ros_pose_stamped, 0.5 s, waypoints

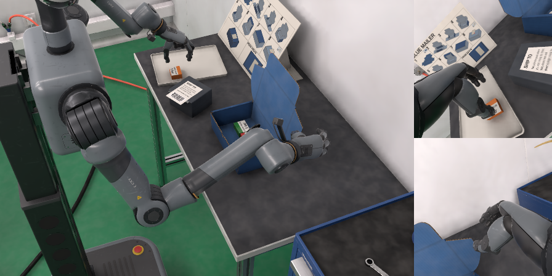R 674 -209 207, 37 80 -48, 90 -43 -2, 46, tips 17 15 123, 26 78 125, 6 78 125, -15 79 121. L 464 427 108, 0 0 -100, -99 12 0, 64, tips 17 -7 124, 27 -87 125, 6 -87 125, -13 -40 67. Base. Camera 51 -1138 1271, 22 67 -70, 94 -33 -2
right_pose: {position: {x: 0.6738, y: -0.2089, z: 0.2070}, orientation: {x: -0.729, y: -0.455, z: -0.429, w: 0.279}}
right_gripper: {position: 0.0460}
right_thumb: {thumb_x: 0.0165, thumb_y: 0.0154, thumb_z: 0.1234}
right_index: {index_x: 0.0264, index_y: 0.0778, index_z: 0.1249}
right_middle: {middle_x: 0.0056, middle_y: 0.0781, middle_z: 0.1248}
right_ring: {ring_x: -0.0154, ring_y: 0.0787, ring_z: 0.1207}
left_pose: {position: {x: 0.4640, y: 0.4266, z: 0.1077}, orientation: {x: 0.664, y: -0.748, z: -0.002, w: 0.000}}
left_gripper: {position: 0.0640}
left_thumb: {thumb_x: 0.0167, thumb_y: -0.0066, thumb_z: 0.1239}
left_index: {index_x: 0.0272, index_y: -0.0870, index_z: 0.1248}
left_middle: {middle_x: 0.0056, middle_y: -0.0871, middle_z: 0.1247}
left_ring: {ring_x: -0.0131, ring_y: -0.0402, ring_z: 0.0665}
base: {forward: 0.0000, left: 0.0000, turn_left: 0.000}

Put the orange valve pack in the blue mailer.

right_pose: {position: {x: 0.6740, y: -0.2097, z: 0.2066}, orientation: {x: -0.729, y: -0.455, z: -0.429, w: 0.280}}
right_gripper: {position: 0.0459}
right_thumb: {thumb_x: 0.0166, thumb_y: 0.0156, thumb_z: 0.1234}
right_index: {index_x: 0.0262, index_y: 0.0777, index_z: 0.1249}
right_middle: {middle_x: 0.0056, middle_y: 0.0777, middle_z: 0.1248}
right_ring: {ring_x: -0.0154, ring_y: 0.0789, ring_z: 0.1207}
left_pose: {position: {x: 0.4616, y: 0.4539, z: 0.0805}, orientation: {x: 0.664, y: -0.747, z: -0.003, w: 0.000}}
left_gripper: {position: 0.0645}
left_thumb: {thumb_x: 0.0169, thumb_y: -0.0069, thumb_z: 0.1239}
left_index: {index_x: 0.0271, index_y: -0.0874, index_z: 0.1248}
left_middle: {middle_x: 0.0056, middle_y: -0.0873, middle_z: 0.1248}
left_ring: {ring_x: -0.0133, ring_y: -0.0402, ring_z: 0.0659}
